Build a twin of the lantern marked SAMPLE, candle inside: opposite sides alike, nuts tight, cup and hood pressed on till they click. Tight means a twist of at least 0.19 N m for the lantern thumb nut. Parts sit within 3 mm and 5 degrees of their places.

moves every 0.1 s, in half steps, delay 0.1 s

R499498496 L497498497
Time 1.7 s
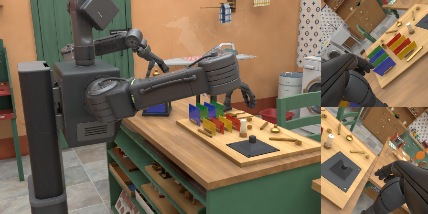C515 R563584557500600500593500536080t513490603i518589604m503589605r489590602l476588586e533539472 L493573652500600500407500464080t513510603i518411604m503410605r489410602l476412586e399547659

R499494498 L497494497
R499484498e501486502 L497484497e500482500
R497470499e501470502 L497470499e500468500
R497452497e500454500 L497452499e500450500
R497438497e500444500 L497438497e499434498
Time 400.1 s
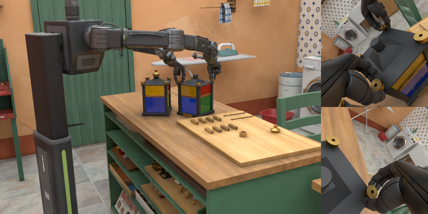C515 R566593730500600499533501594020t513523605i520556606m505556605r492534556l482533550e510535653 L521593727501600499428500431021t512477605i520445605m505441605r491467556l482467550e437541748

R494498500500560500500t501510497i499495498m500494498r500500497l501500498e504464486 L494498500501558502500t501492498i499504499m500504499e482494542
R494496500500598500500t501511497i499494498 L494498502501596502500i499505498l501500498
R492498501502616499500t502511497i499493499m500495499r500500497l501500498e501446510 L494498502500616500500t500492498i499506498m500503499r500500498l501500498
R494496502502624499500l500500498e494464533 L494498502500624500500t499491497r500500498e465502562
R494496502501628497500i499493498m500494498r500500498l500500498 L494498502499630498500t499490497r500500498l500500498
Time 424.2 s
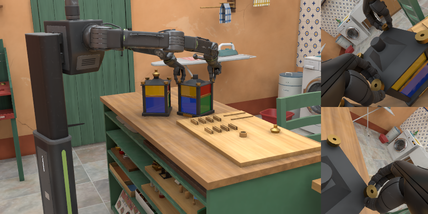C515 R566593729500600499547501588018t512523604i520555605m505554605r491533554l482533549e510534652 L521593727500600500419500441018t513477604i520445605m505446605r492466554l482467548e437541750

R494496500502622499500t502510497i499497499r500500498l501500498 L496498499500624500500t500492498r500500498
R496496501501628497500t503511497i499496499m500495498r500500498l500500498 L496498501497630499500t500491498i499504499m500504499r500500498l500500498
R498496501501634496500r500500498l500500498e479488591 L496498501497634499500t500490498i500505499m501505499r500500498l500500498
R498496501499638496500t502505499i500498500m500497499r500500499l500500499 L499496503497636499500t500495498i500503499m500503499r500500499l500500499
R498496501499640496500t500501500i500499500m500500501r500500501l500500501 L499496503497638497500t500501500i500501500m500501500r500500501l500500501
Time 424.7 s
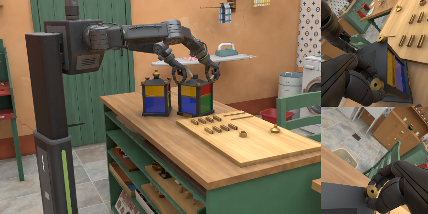C515 R565593729499600500598502521018t512524604i520555605m505554605r492533551l482533546e509525658 L521593727498600501403498525018t514475604i520445605m505445605r492466551l482467545e430541762

R498496501499630496500t499500500i500501500m500502501 L500496500495628497500t500502500i499499500m500500499
R496498499499592498500t500500499i500503500m500503500 L497496499494592496500t500502500i499499500m500498500
R493498498497542499500t501500500i500504500m500503500 L496498495495542497500t500502500i499499500m500497500
R492498496497474499500t501499500i500504500m500504500e512486479 L495498497499474498500t500502500i500498500e486498528
R492498496497418499500i500501500 L495498497502418499500
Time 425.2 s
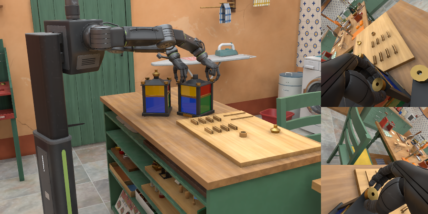C515 R566593730500600500590500457025t511520604i520558605m505557605r492533552l482533547e501530678 L522593727499600499438500578023t514479604i519443605m505443605r492466552l482467547e435544752

R492498496500382500500 L491498497500382500500i500499500
R491498497501368502500 L490498495499370498500m500499500r500500501l500500501e477486545
R492498496501364502500t500501499e531494400 L494498494497366497500t499501500i500499500m500498500r500500502e495494510
R495496497503366501500m500501500r500500501l501500501 L498498494496368495500t499502500m501498500l500500501e513500481
R497496499502368499500t501503500i500499500m501497499r500501504l500500503 L499498498498368494500t499498500i501503500m501503500r500500503l501500503
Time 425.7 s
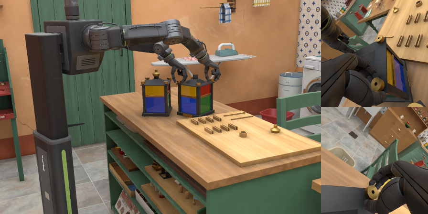C515 R565593730499600498594501535026t511520604i520558605m505559605r492533552l482533547e509525660 L521593727498600501401498510027t513480604i519441605m505441605r492466553l482467547e430541762

R499496498504372499500t501503501i500496501m501495500 L500498500501372496500t499496500i501505500m501505500
R501494497504376499500t501503501l500500502 L498496501501374497500i500505500
R501494497506394498500t501504500i500495500m500495500 L496496501501392497500t500497500i500505500m500505500e540498416
R497496499506428498500t501502499i500498499m500499499 L494496500502428499500t501499500i500501500m500501500
R496498499504480499500t501506498i500496498m499498498r500500499l500500499 L494496500502480499500t502493499i499502499m499502499r500500498l500500499
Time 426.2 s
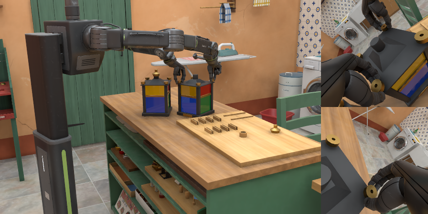C515 R566593730500600498537502593019t513523605i520556606m506554606r492534556l482533550e511533653 L521593727501600499426500433020t511479604i520446606m506445605r492466556l483467550e436541751

R494498500502540499500t500510497i499494498m499497498r500500497l501500498 L494498500503538501500t502490498i499503499m499503498l500500498
R492496501500584500500t500511497i499493498m500496499e507450489 L494498502501584502500t500493498i499502499r500500497
R492496501502610499500l501500498e503438501 L494498502500610500500t500492498i500504499m500505499l500500498
R492496502502620499500i499493498r500500498l501500498e495448525 L494498502500622500500t499491498i500506499m500505499r500500498l501500498
R494496502501626497500t503509498r500500498e491472549 L494498502497628499500t498490497m500506498r500500498
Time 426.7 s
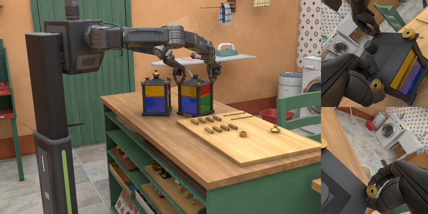C515 R565593729499600499574502568016t510525604i520555605m505554605r492534553l483533547e511527652 L521593727499600500404499472018t514476604i520446605m505446605r492466552l482467547e433541758

R496496501501632496500t504509498r500500498l500500498 L496498501497632499500t498489497i499506498r500500498l500500498
R499496503501636496500 L497496503497634499500t498490497r500500498l500500498
R499496503499638496500t505510498r500500498l500500498e459516622 L497496505497636497500r500500498
R499496503499636496500 L499496504497634497500r500500498l500500498
R497496503497610497500 L499496503495610497500
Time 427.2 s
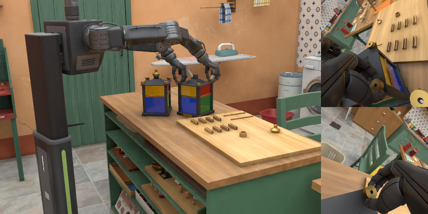C515 R566593729499600500600501491017t510523604i520553605m505552604r492534550l482533545e508526665 L521593727498600502415497552017t513476604i520446605m505445605r492467550l482467545e431543761

R494496502497568499500t506513497i499497500m500499500r500501498l500501499 L498496501494570496500
Lr500499499l500499499
Rl500501499
Rt507513496r499501499l500501499
Ri500496498
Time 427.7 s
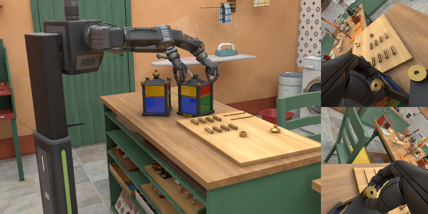C515 R565593730500600500589500454017t510523604i519553605m505553605r492535548l482534543e500531680 L521593727500600500441500581017t513476604i520447605m505446605r492466548l482466543e436544751

Rm499498499 Lt496490498r499499499l500499500
R496500501500500500500t505509498i500497499m500498499 Lt497493498i499504499m500504498
Rt501502500i499499501m500499500 L500498500t499498500i500501500m500501500r501500500l501500500e506488492
R496500501500492500500t500499500i499501500m501501500 L501498502500490500500t501500500i500499500m500499500r501501501l500501500e502486506
R498500501500456500500t500499500i500501500m500502500 L501498502500454500500t500501500i500498500m500498500
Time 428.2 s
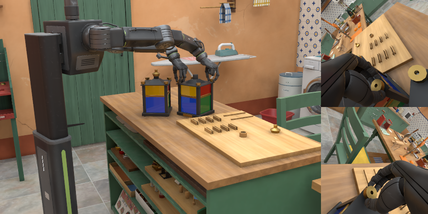C515 R566593730500600500589500454019t509522604i519554606m505553605r491535547l482535543e500531680 L521593727500600500440500580019t514478605i520446605m505445605r492466548l482465543e436543751

R498500501500416500500t501498500i500502500m500502500 L499498503500416500500t500501499i500498500m500497500
R496498499500386500500t501498500i500503500m500503500 L496498499500386500500t499502499i500498500m500497500
R491496497501372502500t501497500i500506500m500505500r500500501l500500501e542468390 L492498494497376499500t499503500i500498500m500497500e479474545
R490496495501368502500t502498500r500500503l500499503e531482402 L493498492497372497500t500502500e492498513
R492496496501368502500i500503500r500499503e522502417 L496498493496370495500t500501500i500498500m500498500r500500501l500500501e504518486
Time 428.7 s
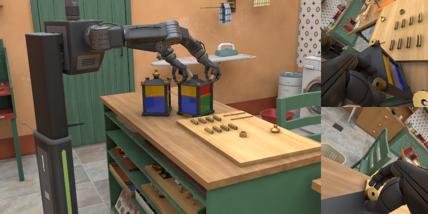C515 R566593730500600499599500514027t511518605i519559605m505558605r491535548l482535544e508526665 L521593728498600501405498531026t513480604i520442605m505441605r493466548l482466543e431539761

R495496497503370501500t502504500i500498500m500499500r500499507l501498506 L499496498498370494500t499499500i500502500m500502500r499500507l501501507
R497496499504372499500t501507500i500495500m500496500 L500496500501370496500t499496500i500505500m500505500
R501496497504374499500m500496500 L499496503501372497500
R501496497504388499500t500505500i500495500m500496500 L496496501501384497500t500496500i500504500m500505500
R497496499506422498500t500501500i500499500m499500500 L496496499502420499500t501498500i499501500m500501500
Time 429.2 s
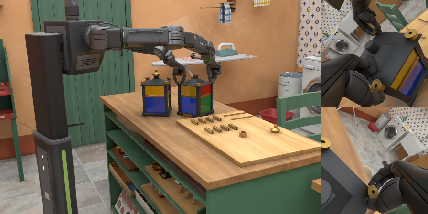C515 R566593729500600497545502589020t513523605i520556606m505556605r491534555l482532550e511533652 L522593727500600499420500440020t512479604i520446605m505446605r492466555l482467550e436542751

R496498501506468500500t500505498i500498499m500499499r500500499l500501499 L496498499502468499500t502494499i499502499m500502499r500500499l500500499e516496465
R496498499502528499500t501509497i500495498m500497498r500500497l500500498 L494500502501528502500t501490497i499504498m500504497r500500497l500500498
R496496499500576500500t501511496i499494498m500496498l501500498e504450486 L494498502500576500500t501490497
R494496500500606500500t501510497l501500498 L494498502500606500500t500489497i500505499m500506498l501500498
R494496502502620499500i499494499r500500498l501501498e498450520 L494498502500620500500r500500498l501500498
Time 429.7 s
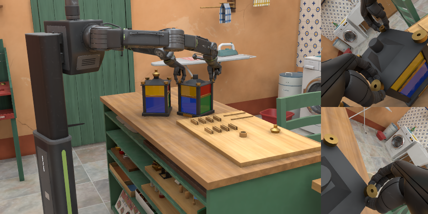C515 R566593729500600498552501585017t512525604i520556605m505554604r491534553l482533548e511533652 L522593727500600500416500446017t514477604i520448604m505446604r492466553l482467548e436541751

R494496502501626497500m500497500r500500498 L494498502498626501500i499505499r500500498
R497496503501632497500r500500498l500500498 L497498503498632501500t498490498r500500498l500500498
R498496501501636496500t503508498l500500499 L497498503497636499500t498492498i499504499m500505498
R498496501501638496500t501504499i500498499m500499499 L497498505497638497500t499497499i500502499m500502499l500500499
R498496501499640496500t500501500i500501500m500501500r500500501l500500501 L500498506497638497500t500501500i501500500m500499500r500500501l500500501
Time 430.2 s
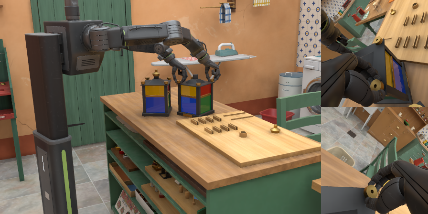C515 R566593729499600500600501504017t511523604i520554605m505553604r491534551l482533546e508526664 L521593727498600501409498541017t514476604i520447605m505446605r492466550l482467545e431544761

R496496501497618499500t500501500i500503500m500503500 L499500503495616497500t500501500i500499500e544496414
R494498500497576499500t502501499i500504500 L497500499494576496500t499501500i500499500m500498500
R492500501497514499500t503501499i500504500m500504500 L497498499497514497500t500502500i499499500m500497500
R491500497498450501500m500502500e527474447 L496496499499448498500t500503500i500499500m500497500
R492498496500402500500t503502500 L493496498500400500500t500503500
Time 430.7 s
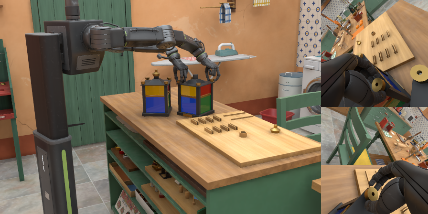C515 R566593730500600500591500460025t509520604i520558605m505557604r492534552l482533547e501531678 L522594727499600500436500577023t514479604i520444605m505443605r492466551l482467546e436543752

R492498494501374502500t503502500 L492498494499376498500t500501500i500499499m500499500e467488561
R490500495501364502500 L491498492497368497500e483496531
R492498496501364502500t501502500 L496496495496366495500t500499500
R495498497503368501500t500501500 L499496498498368494500
R497496499502370499500t500503500i500496500m500497501r500500504l500500503 L502496499501370496500t499496500i499503500m500504500r500500504l500500504
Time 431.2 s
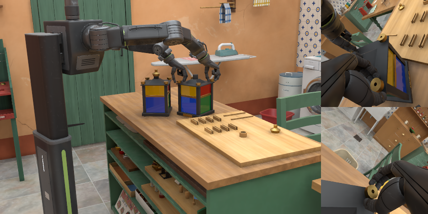C515 R565594730499600499591501542024t513522604i520559605m505557604r492534552l482533547e510525658 L521594727498600500400498503025t514480604i520442605m505442605r492466551l482467546e430542762

R500496500504374499500 L500496500501372497500
R500494500504378499500t500503501m500502501 L498496501501376497500t499496500m500504500e546500408
R498496501506406498500t500500501i500501500 L496496499501406497500t500501500i500503500m500504500
Rt500503499i500499500m500498499 Li500503501m500499500
R494498502504506499500t500508497i499497499m500494498r500500498l501500499 L496498499500506500500t501495499i500499500m500501499l500500499
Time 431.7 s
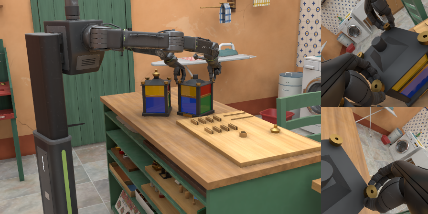C515 R566593730500600499533501594022t513522605i520557605m505558605r492534555l482533550e510535653 L522593727501600500428500431021t512479605i520446605m505446605r492466555l482467550e437542749

R494498502502560499500t501511497i499495499m500492498l501500498e506464486 L494500500501558502500t501489498i500500499m500503499r500500498l500500498e481496544
R494496500500598500500t501507498i499497499m500497499r500500497 L494498502501596502500t501488498i500502499m500505499
R492498501502616499500t502508498i500497499l500500498e501444510 L494498502500616500500t501489497m500505498r500500497l501500498
R494498502502624499500t502509498i500496499m500497499r500500498l500500498e496466533 L495498504500624500500i499503499m500507497l501499498
R497496503501630497500r500500498 L495498504497632499500t498491497r500500498
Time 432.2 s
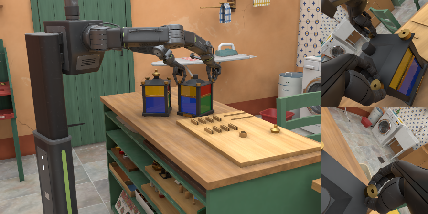C515 R565594729499600499578501562018t512525604i520556605m505554604r492534552l482533547e511527653 L521593726499600500402499479016t515475604i520447605m505445605r492466552l482467548e432541759

R499496503501636497500i499495499m500495499r500500498l500500498 L497498503497636499500t496492498r500500498l500500498
R499496503501642496500t502504499i499498500m500498500r500500499l500500499e465508614 L497498505497640499500t498496499i500501500m500503499r500500499l500500499
R499496503499642496500t500501500i500501500m500501500r500500501l500500501 L499496504497640497500t500501500i501500500m500501500r500500501l500500501
R498494501497628497500t500500499i500502500m500502500 L499498503495628497500i500499500m500499500
R494496502497590499500t501501499i501503500m500503500 L499498498494590496500t500502500i500499500m500498500
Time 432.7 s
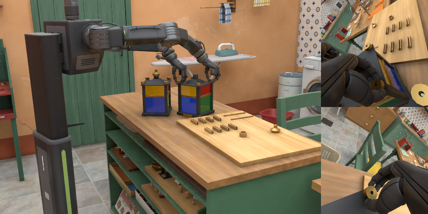C515 R566593730499600500598501481021t509521604i520555605m505554604r492534551l482533546e507527667 L521593727498600502420497560019t516476604i520445605m505445605r492466552l482466547e431544759

R494498500497536499500t503501499i500504500m500504500 L497500497495536497500t499502500i500499500m500497500
R492498496497468499500i500502500 L497498497499466498500t500502500i500499500m500497500e483498533
R492496494500414500500 L495498497500412500500t500502500
R492496494500380500500 L492498496499382498500i500499500m500498500
R492498494501366502500t499502500e541478386 L491498492497370497500t499501500i500498500r500500501l500501501e476488543
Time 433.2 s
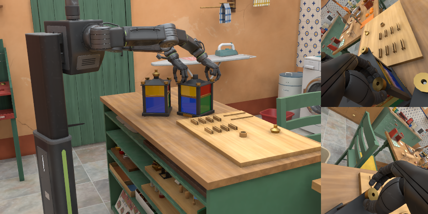C515 R566593730500600499598500482026t513520604i520558605m505558604r492534552l482533547e504529673 L522594728499600501419498559024t515479604i520443605m505441605r492466552l482466547e433544756

R492498496501364502500e530492402 L494498494497368497500t498501500r500500502e498496507
R495498497503366501500 L499496496497366497500e514500477
R497496499502370499500t501501501i500499501m500498501r500500504l500500503 L500496500499368496500t498498500i500502500m500503500r500500502l500500502
R499496498504372499500t501503501i500497501m500497501 L500496500501370496500t499496500i500504500m500505500
R499494498504374499500i500496501m500496501 L498496501501374497500
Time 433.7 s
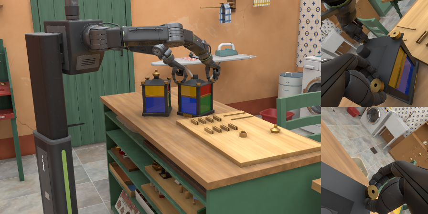C515 R565593730499600498574502567023t512522604i520558605m505557605r492534554l482533548e511527653 L521594727499600499404499473025t513479604i520442605m505442605r492466555l482467549e432542759

R499496498506396498500t500504500i500495500m500496500 L498496501503396497500t500499500i500504500m500505500e538496416
R496498499506432498500t500504499i500497499m500498499r500500499 L496496501502432499500t500501500i500502500m500501500
R496498501504488499500t500509497i499496498m500497498r500500498l501500498 L496496501502486499500t501495499i499500500m500501499
R494498502502546499500t501512496i499495498m500497498r500500497 L494496500501544502500t501490498i499501499m500503498r500500498l500500498
R494496500500588500500t501508498i499497499m500499499e505448484 L494498502501588502500t502487497i499503499m500505498l501500498
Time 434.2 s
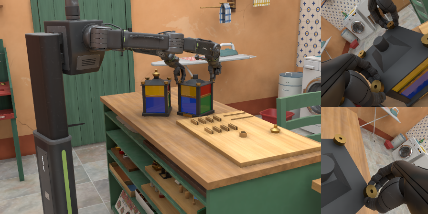C515 R566593729500600499537501593018t512524604i520555605m505554605r492534554l482533548e510535653 L522593727501600500426500433020t512478604i519446605m505445605r492466555l482467550e437541749

R492496501502612499500r500500498l500500498 L494498502500612500500r500500497
R494496502502622499500t502508498i499496499m500498499r500500498 L494498502500622500500t500489497i500504499m500506498l501500498
R496496501501628497500t503509498i499495499m500496499r500500498l500500498 L494498502497628499500t498490497r500500498
R496496501501632497500t503510497i499494498r500500498l500501498 L496498501497632499500r500500498l500500498
R496496501501636496500t503511497i499493498m500495499r500500498e471498600 L497496503497636499500t496491498r500500498l500500498
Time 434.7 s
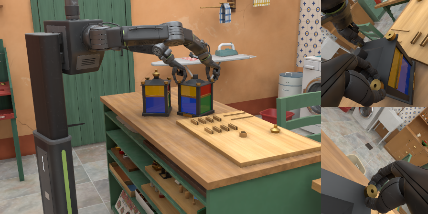C515 R565593729498600499593502536018t512524604i520555605m505554605r492534551l482534546e510525657 L521594726498600500400498510017t515476604i520447604m505445605r492467551l483467547e430542761

R499496503499636496500r500500498l500501498 L499496504497636497500
R501496502499634496500r500501498 L499498504497634497500r500500498l500500498e542502428
R496496501497606497500 L501498502494606496500
R494496502497564499500t505513497i500497500m500499500r500501499l500501499 L500496500494566496500
R494498500497530499500i500498500r500501499 Lt496492498r500499499l500499499
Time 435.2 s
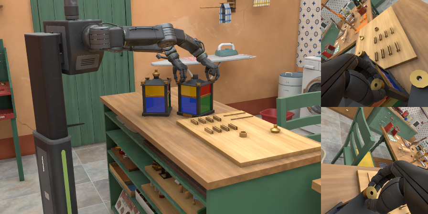C515 R566593730500600500592500460018t510522604i519553604m505552605r492534548l482535544e503529676 L521593727499600501435499576017t514476604i520446605m505446605r492467549l482467544e434544754

R496498499t506514496m500498499
hold
Rr499501499
Lt495491497r499499499l500499499
Rt503508498i500497499m500498499r500501500 Lt497494498i500502499m500503499
